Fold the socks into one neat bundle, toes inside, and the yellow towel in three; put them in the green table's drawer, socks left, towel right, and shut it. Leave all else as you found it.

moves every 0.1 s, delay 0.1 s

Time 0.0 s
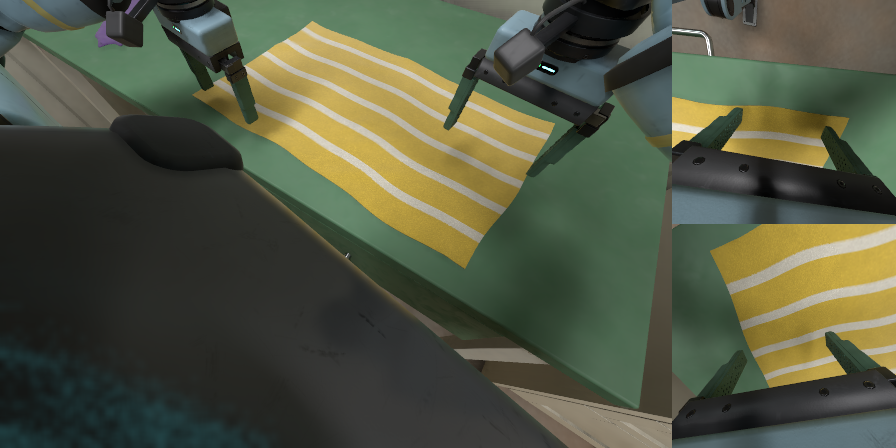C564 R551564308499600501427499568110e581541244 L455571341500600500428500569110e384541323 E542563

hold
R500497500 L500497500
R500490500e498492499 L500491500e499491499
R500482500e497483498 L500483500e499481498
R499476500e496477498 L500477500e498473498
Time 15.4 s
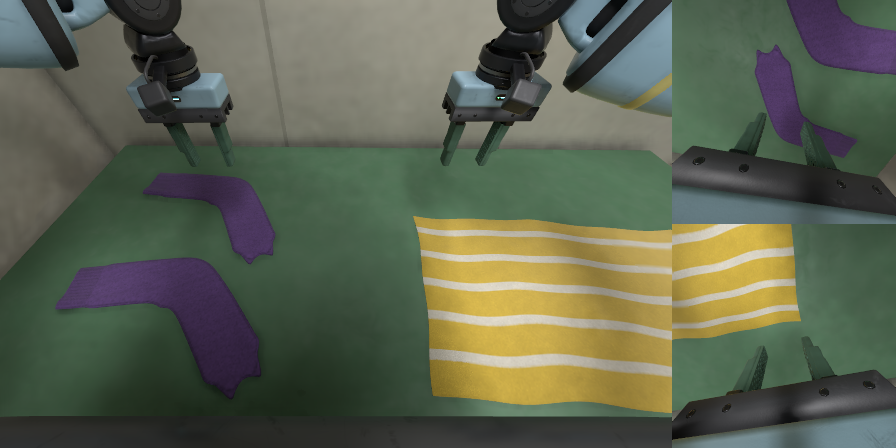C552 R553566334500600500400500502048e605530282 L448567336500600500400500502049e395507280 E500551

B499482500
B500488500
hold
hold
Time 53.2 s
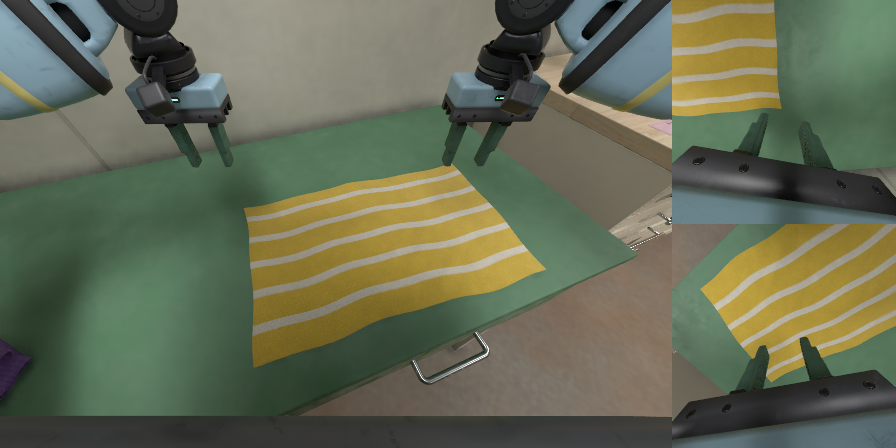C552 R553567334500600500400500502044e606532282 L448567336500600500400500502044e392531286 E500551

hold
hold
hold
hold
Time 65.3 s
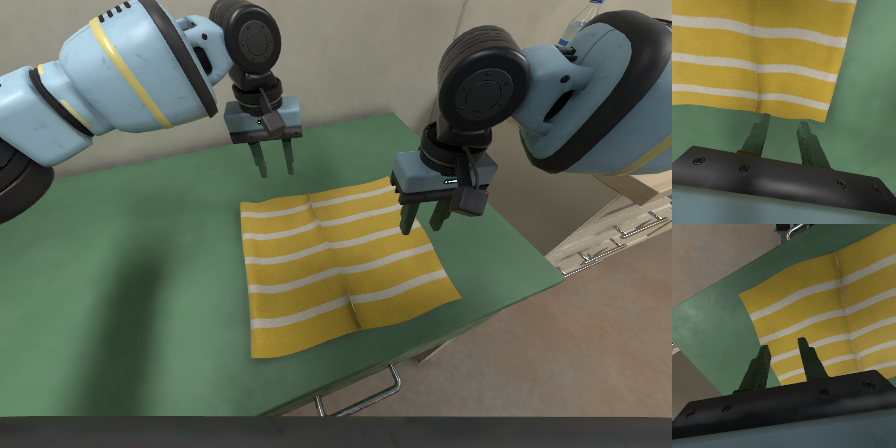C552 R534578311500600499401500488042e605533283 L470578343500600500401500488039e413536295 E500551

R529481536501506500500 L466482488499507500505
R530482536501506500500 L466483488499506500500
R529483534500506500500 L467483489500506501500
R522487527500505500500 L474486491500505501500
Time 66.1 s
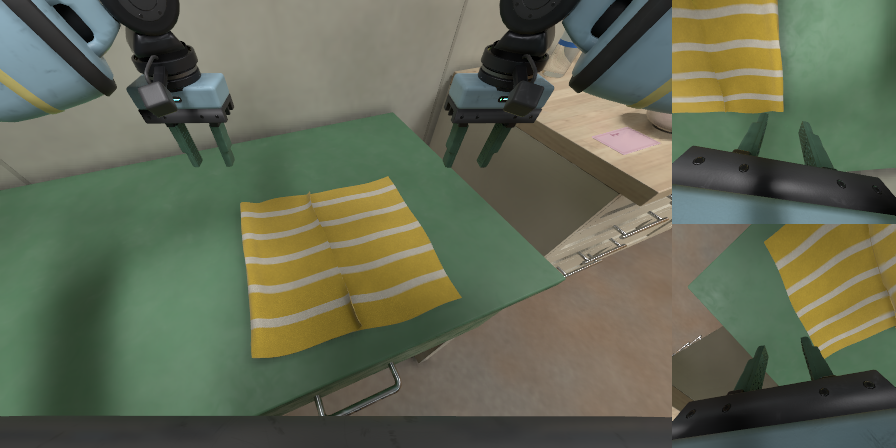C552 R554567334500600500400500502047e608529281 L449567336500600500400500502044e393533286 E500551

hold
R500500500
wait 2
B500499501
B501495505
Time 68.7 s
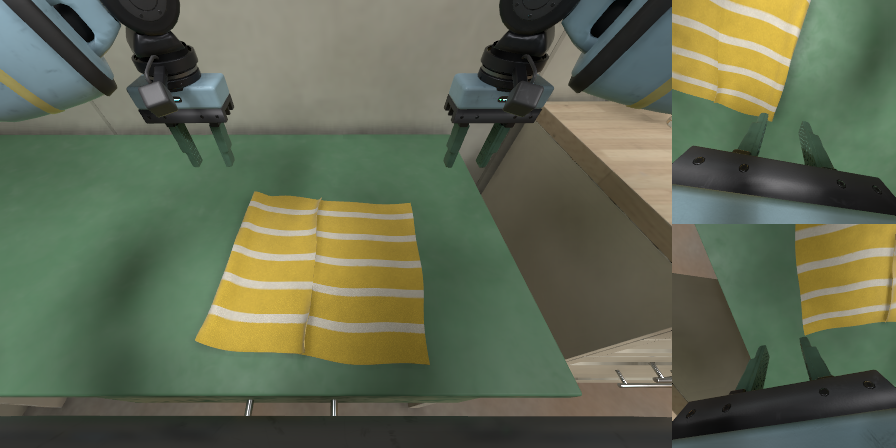C552 R554567334500600500400500502044e607529281 L449567336500600500400500502044e393533286 E500551

R499502500 L506502495
R499505501 L516504488
R497508502500501500500 L526507480500501500500
R495510502 L533510475500502500500
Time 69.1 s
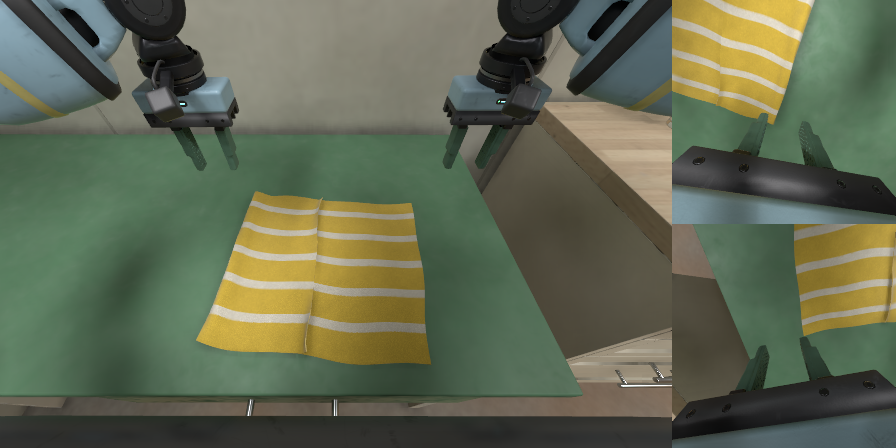C552 R553568334500600500400500502044e608529281 L452568334500600500400500502044e394533287 E500551

R494511502500501501500 L537512472
R495512503500502501500 L538511471499501501500
R495512503 L538511471499502501500e518500509
R494512503500501501500 L538511471
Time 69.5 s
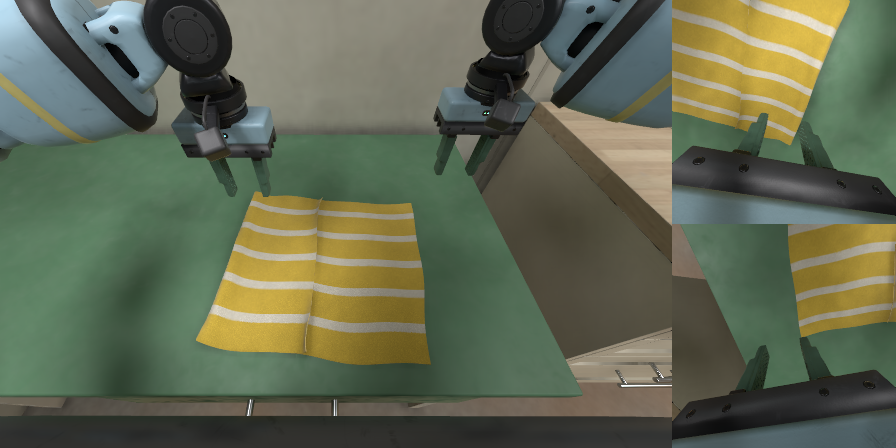C552 R551573335499600500400499505044e606531282 L467572322499600500400499504044e399535290 E500551

R494511502500501501500 L536510471500501500500
R495511502500501500500 L537511471
R495511503501501500500 L538511471500502500500
R495512503501502501500 L538511471
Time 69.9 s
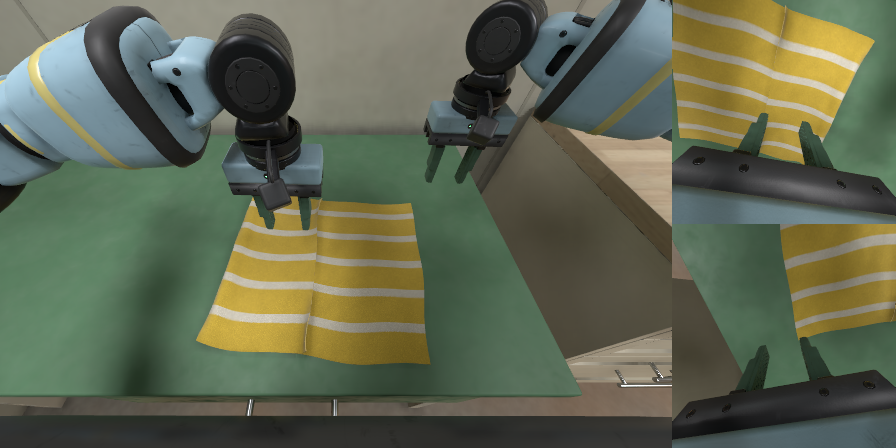C552 R549578336499600500400499506044e605534283 L483577309498600500400498506044e410536294 E500551

R495512502 L538511471499501500500
R495511502500501500500 L537511471499501500500e536503507
R494511503500501500500 L537511471500502500500e538500505
R494512503500501501500 L537511471
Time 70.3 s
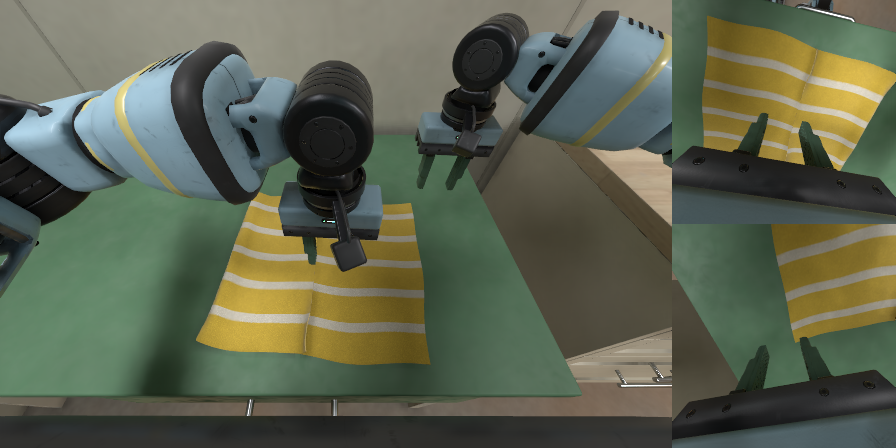C552 R546583337498600500400498508044e604536284 L500582296498600500400498508044e425538297 E500551

R495511502500501501500 L537511472500501500500
R495512502500501500500 L537512472
R494513503500501500500 L535513473500502500500
R493516503 L532515476
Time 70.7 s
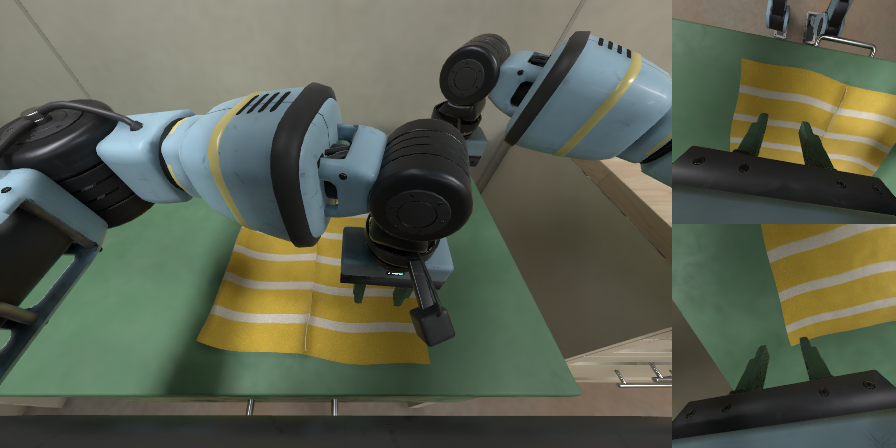C552 R544588339497600500401497510044e602539286 L516588283497600500401497510044e442540298 E500551

R492520504 L526520480
R491524504e492508504 L520524485
R493520503 L513519490
R495513503 L508513493
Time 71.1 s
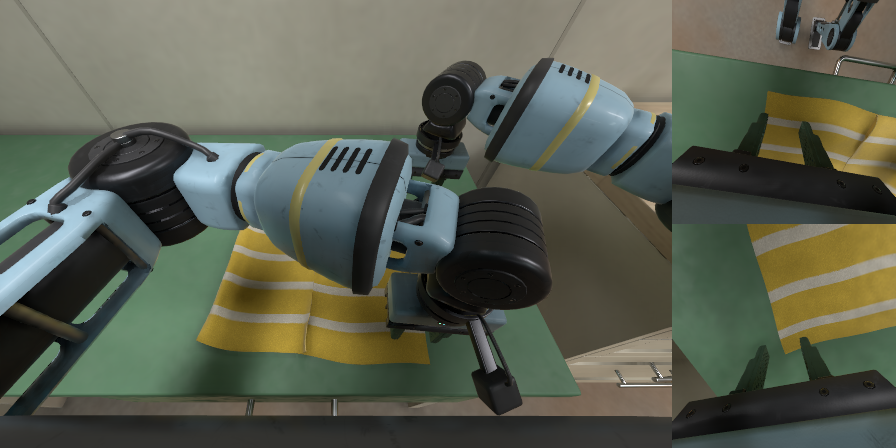C552 R540597340497600500401497510044e598543287 L528597274497600501401497511044e456545296 E500551

R497507501 L504507496e505500499
hold
hold
hold
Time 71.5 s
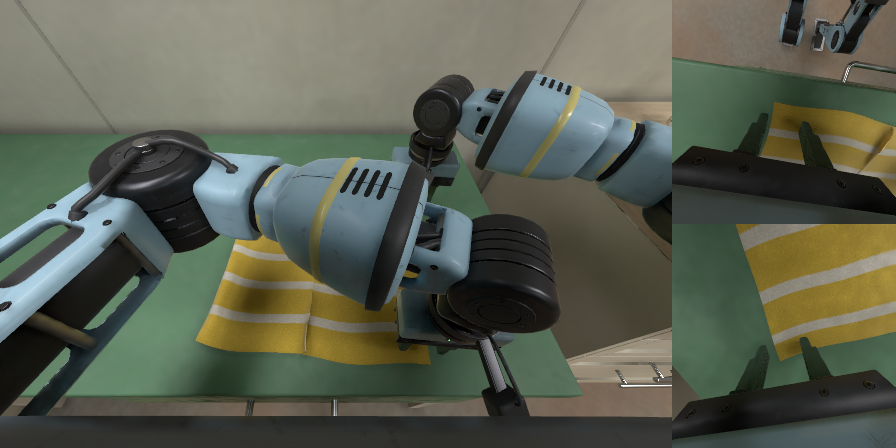C552 R539600341497600500401497510044e597544288 L530600272497600501401497511044e458545295 E500551

R499508501500501500500 L501508501
R497515502 L501515502
R498515501 L501514501
R499510500 L500510500
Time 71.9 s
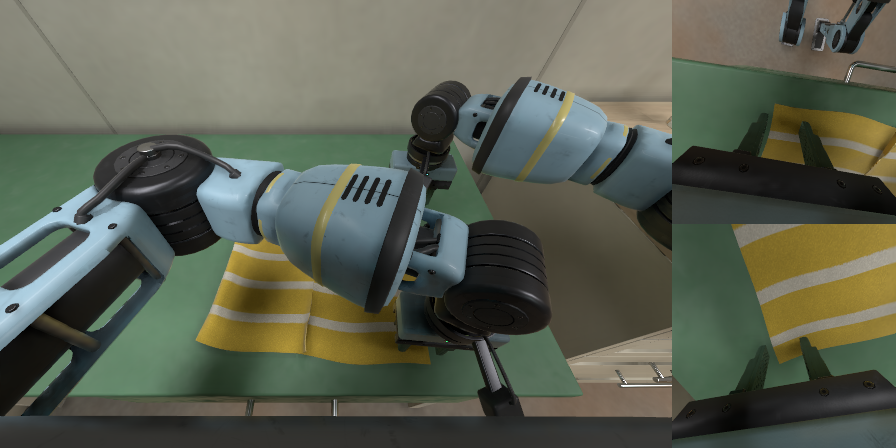C552 R538604341497600500401497511044e596546288 L531603272497600501401497511044e458547295 E500551

R500505500 L500505500
R500503500
hold
hold
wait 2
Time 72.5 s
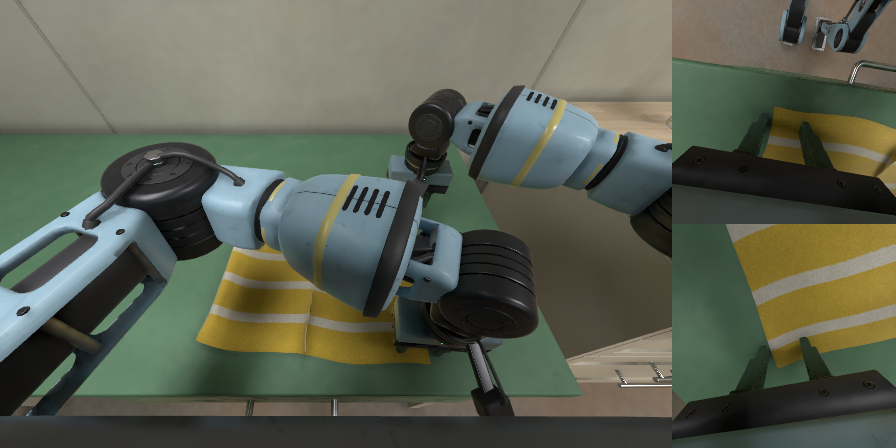C552 R538606341497600501401497511044e596547288 L531606272497600501401497511044e458549295 E500551

L501500501
hold
L500500501
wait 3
L500502500
L500503500
L500504500
hold
hold
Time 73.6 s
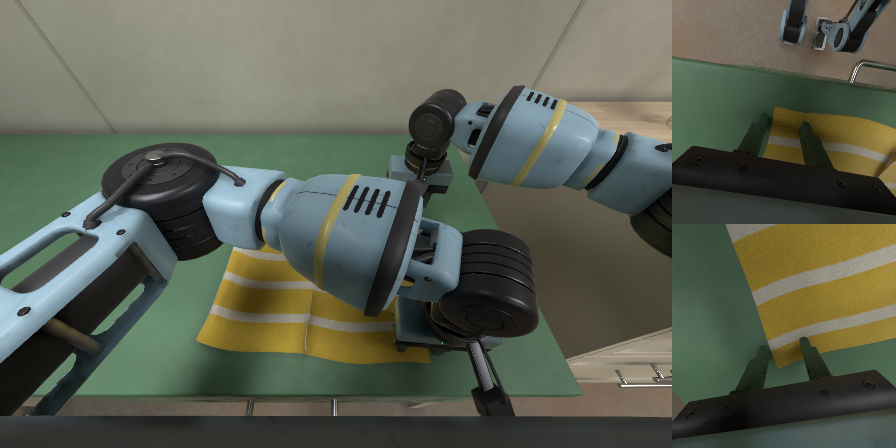C552 R538606342497600501401497511044e596547288 L531606272497600501401497511044e459549295 E500551

R499503500500500500489 L499503501500500500489
R496503500 L496503501
R495503500499500500482 L494503501499500500486
R495503500 L494503501
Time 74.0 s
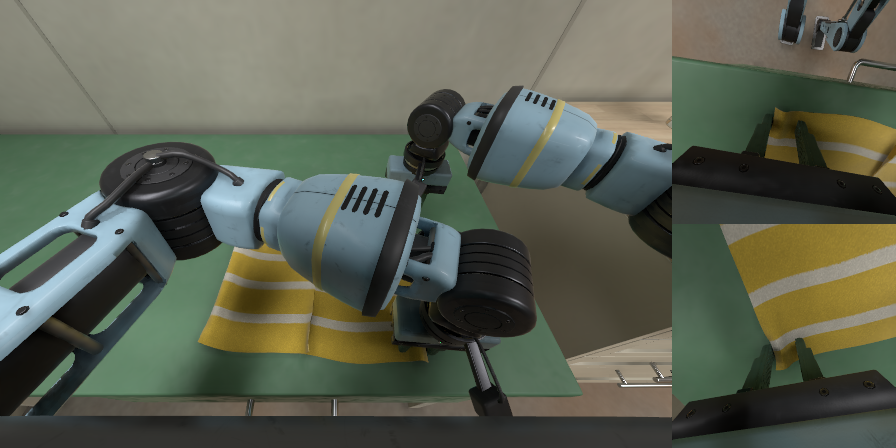C552 R537606342496600501401496511026e596547288 L530606273496600501401496511027e458549295 E500551

R495503501500500499490 L495503500500500499490
R494504501 L494503500
R495503500499500499494 L494503501500500500494
R494503500499500500494 L493503501500500501494
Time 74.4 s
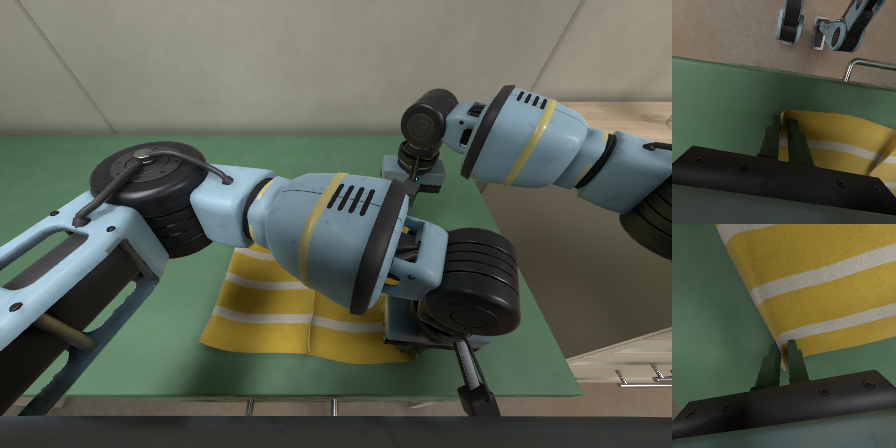C552 R535606342496600501401496511006e594548289 L527606273497600501401497511007e456549296 E500551

R495503501 L495503501
L497503501
R499504501
L499503501
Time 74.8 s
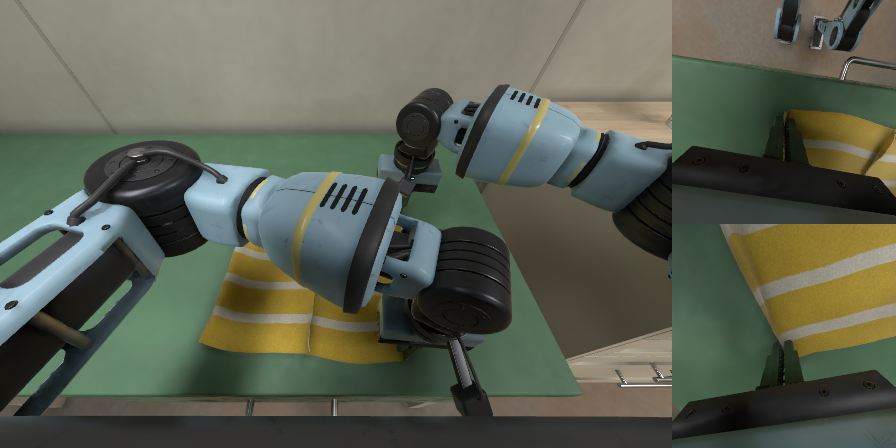C552 R533606342496600501401496512004e593548290 L526606273497600501401497511004e454549296 E500551

hold
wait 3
R498497501 L497497501
R494490501 L493490502
R489479502500499499500 L489479502500500499495
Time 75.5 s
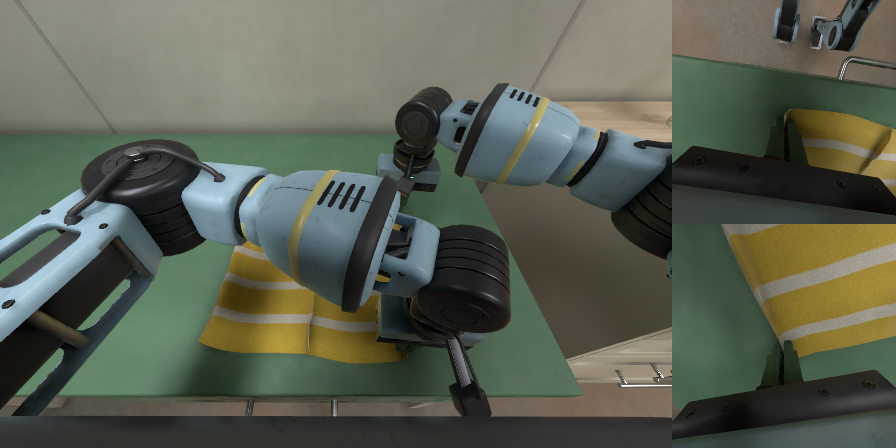C552 R532605342496600500401496512003e592548290 L525604273496600501401496511003e453548296 E500551

R485471501 L485471501
R482468501500500498500 L482469501499500499500
R482471502 L482472502499500498500
R485478502499500498500 L485479502
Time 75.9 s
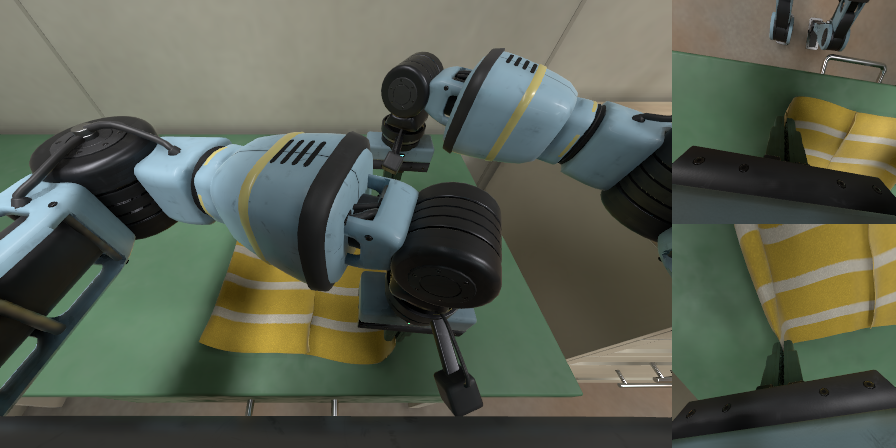C552 R526592343499600500401499511003e586542292 L518592274499600500401499511003e447543298 E500551

R490486501499500498500e486488503 L490486501500500499500
R495493501 L496493500
L499498500
hold
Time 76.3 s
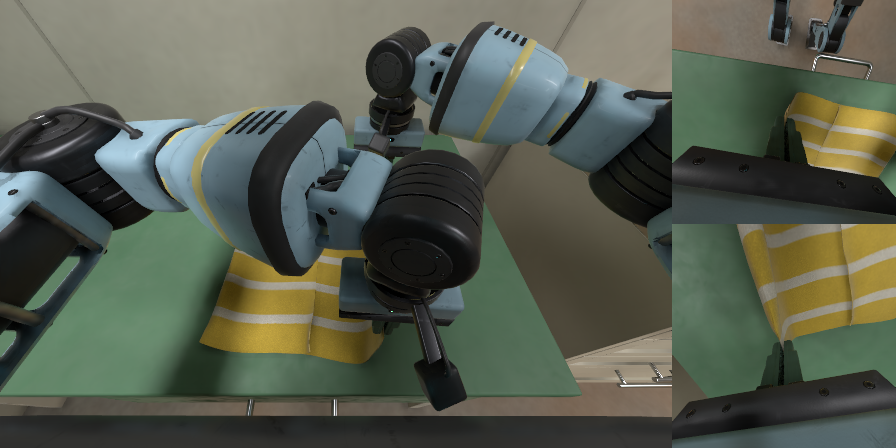C552 R522587344500600499401500511003e581538294 L515587275500600500401500511003e441540298 E500551

hold
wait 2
B500502500
R500500500 B501508500
B502514500
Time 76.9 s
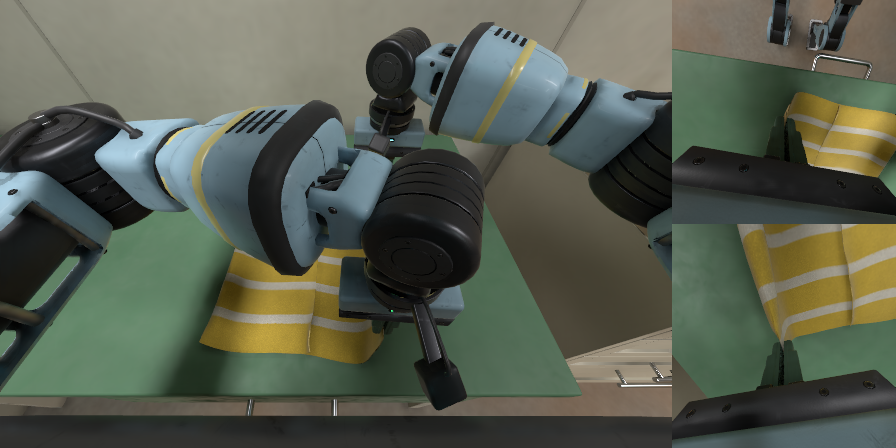C552 R522587344500600499401500511003e580538294 L514587275500600500401500511003e441540298 E500551

B502519501
B502524501
B502528500
B503531500
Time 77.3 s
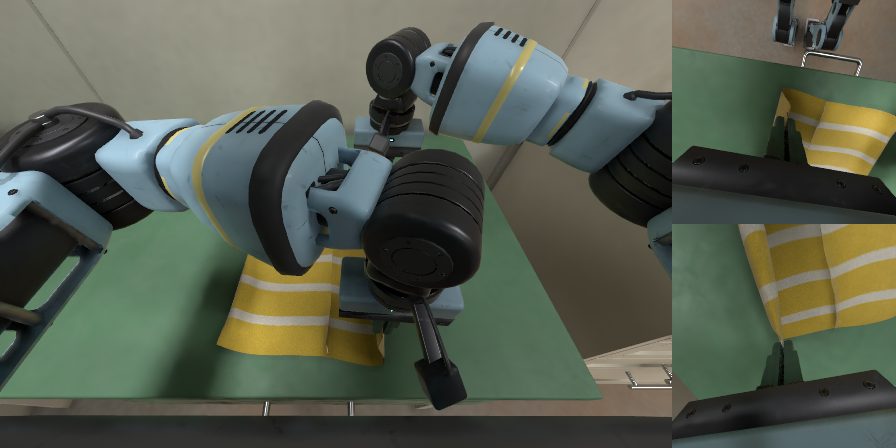C552 R522587343500600499401500511003e580538294 L515587275500600500401500511003e441540298 E500551

B503534500
B504535500
B504535500
B503534501
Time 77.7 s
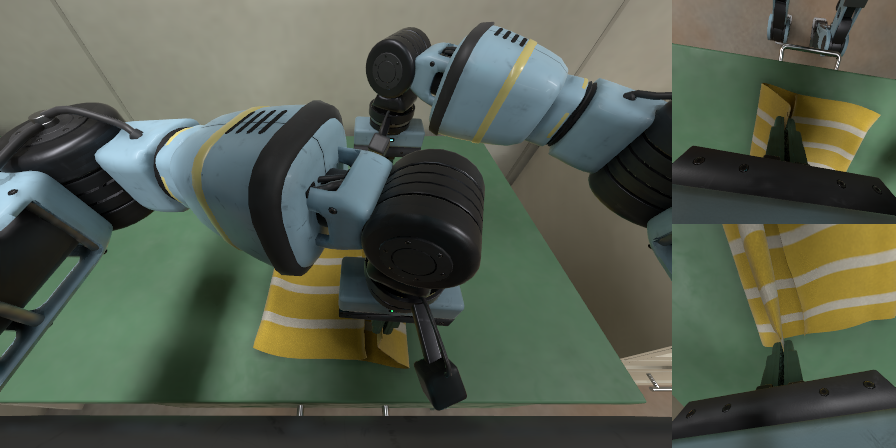C552 R522587343500600499401500511003e581538294 L515587275500600500401500511003e441540298 E500551

B503533501
B503530500
B502527500
B502523500
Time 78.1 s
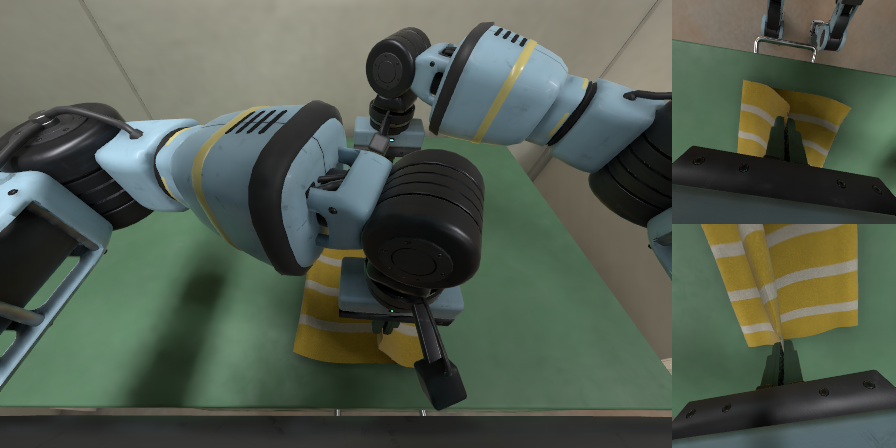C552 R522587343500600499401500511003e581538294 L515587275500600500401500511003e442540298 E500551

B502518500
B501513500
B501507500
hold
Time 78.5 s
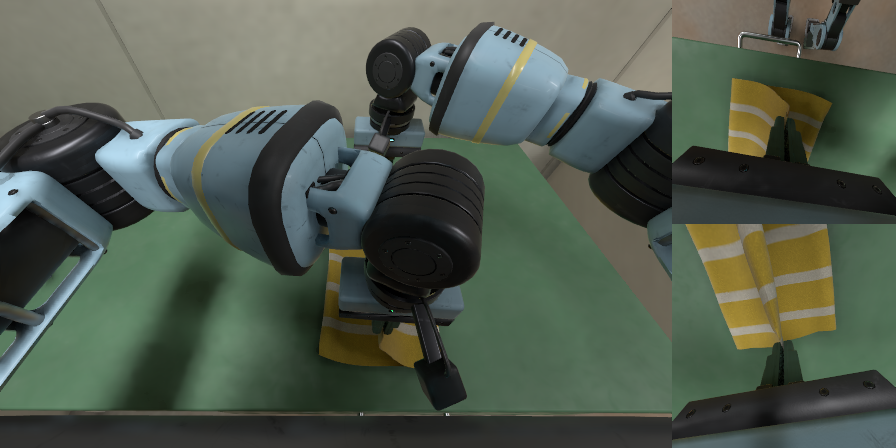C552 R522587343500600499401501511003e581538293 L515587275500600500401500511003e442540298 E500551

hold
hold
hold
hold
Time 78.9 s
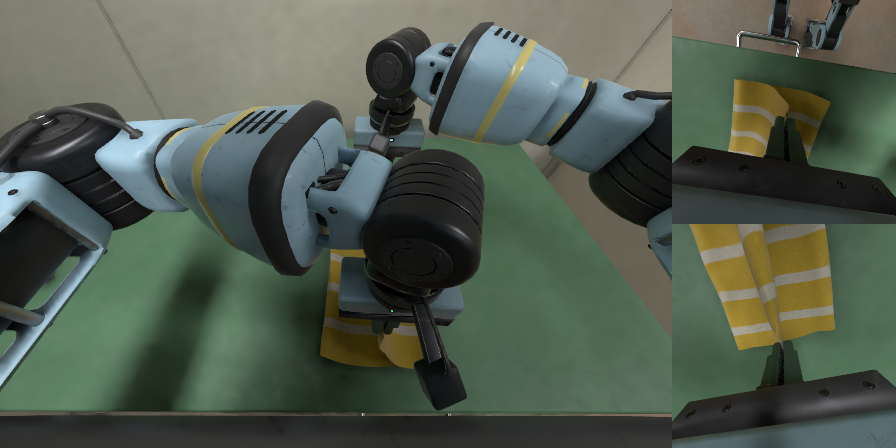C552 R522587343500600499401500511003e580538294 L515587275500600500401500511003e441540298 E500551

hold
R496505500 L497505500
R491510500 L493510500
R485518501 L487517500
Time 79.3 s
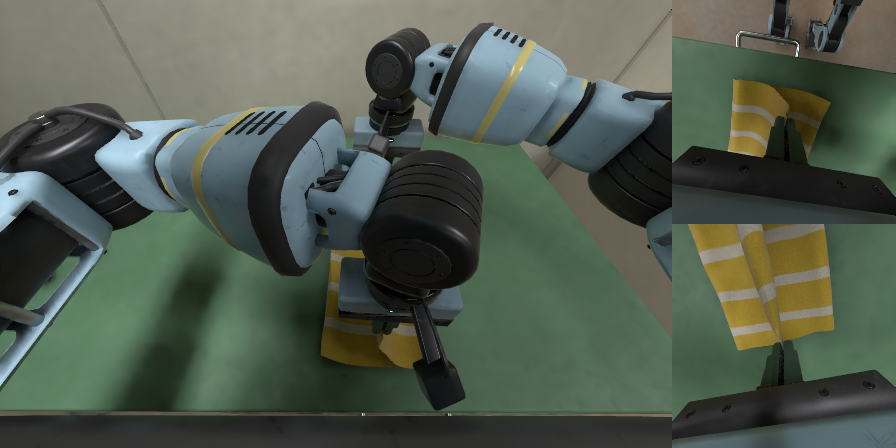C552 R521588344500600499401500511003e580538294 L514588275500600500401500511003e440541298 E500551

R481523502 L483523500
R480523501 L483523501
R482521501500500500506 L484521501500500500514
R485518501 L486518500500500500507
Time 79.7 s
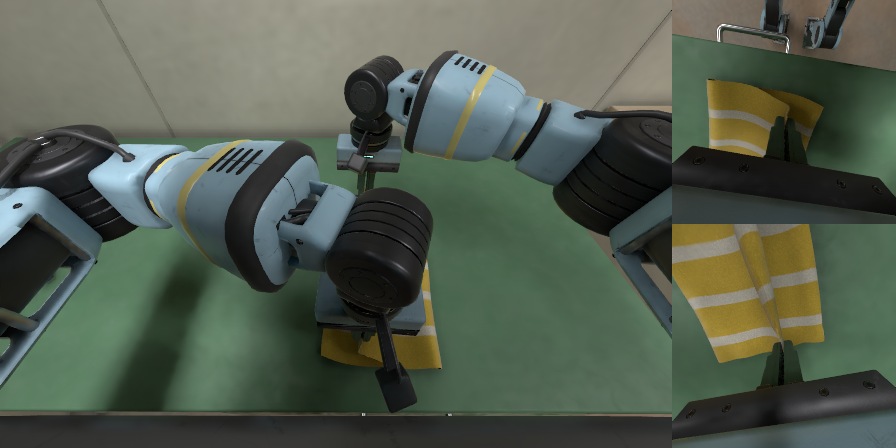C552 R514597344500600499401500511003e573543295 L508597275500600500401500511003e434546298 E500551

R487515501500500500518 L487515501500500500518
R489510501 L488509501
R490505501501500500504 L489505501500500500516
R489502501 L489502501
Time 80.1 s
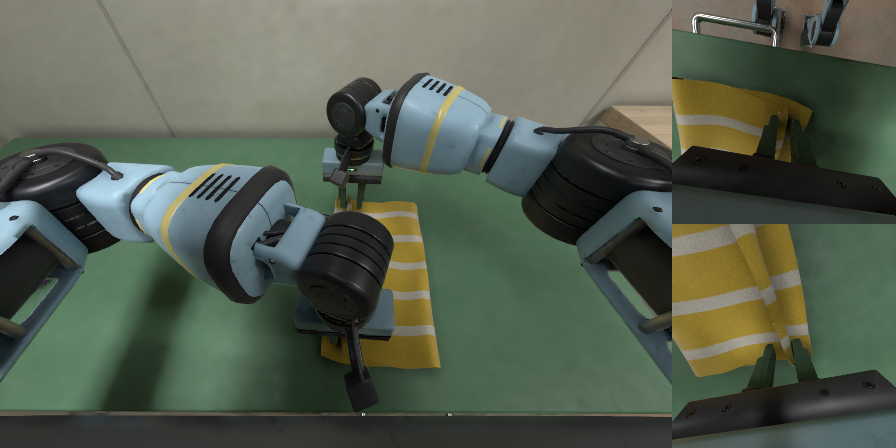C552 R508604345500600499401501511024e567547296 L502603276500600500401500511024e427550297 E500551

R486500501 L487500501
R481500502 L482500502
R478499502e477496499 L479500502
R478498502 L478498502
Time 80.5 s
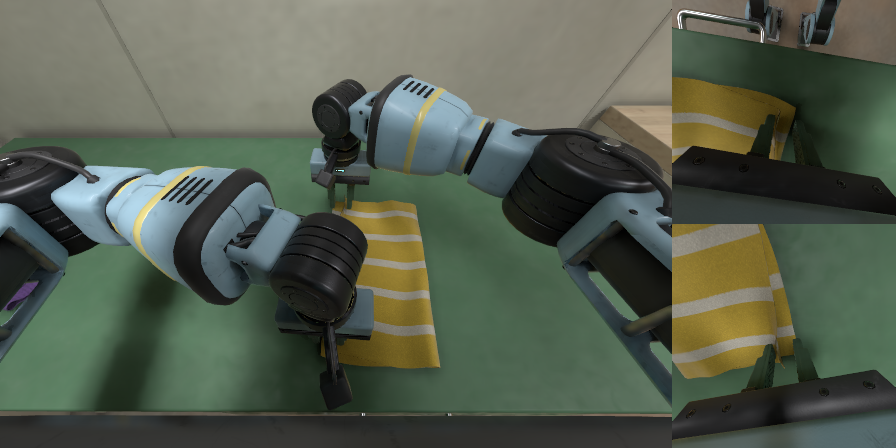C552 R501604345500600500401500511026e560547296 L495604276500600500401500511026e421551296 E500551

R481494502 L481494502
R488484502 L489484501e488487498
R497474501500500500503 L495475502500500501503e496481500
R508471499 L495471507e494481499
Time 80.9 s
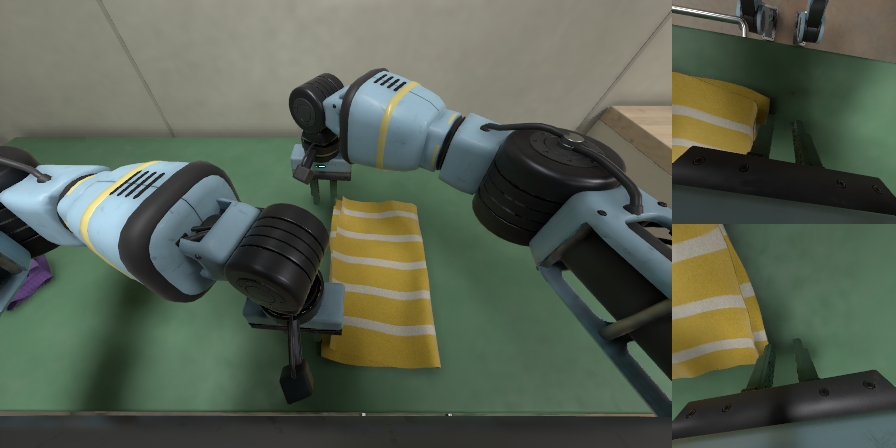C552 R494601346501600499401501511026e551545295 L488600277500600500401500511026e413548295 E500551

R518473497500499500500 L491473515500499500500e489484496
R528477495 L484478526e479487493
R535481493500499500505 L477482534499498500505
R538484492500498501500 L474483538500498500500
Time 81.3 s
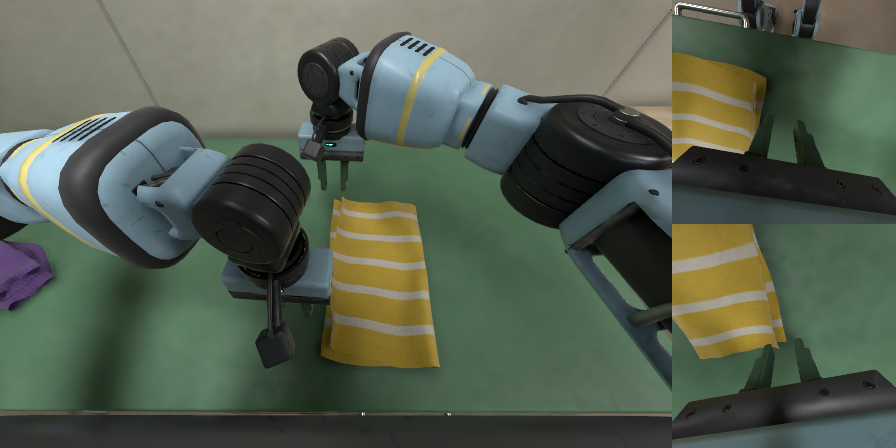C552 R501589345501600500401501510029e560539296 L483589284500600500401500510029e407541293 E500551

R539483492499498500503 L473484539501498500503
R540484492499498500500e539491494 L473485539
R540484492500498500500e540490491 L473484539500498500500
R540484491 L473484539
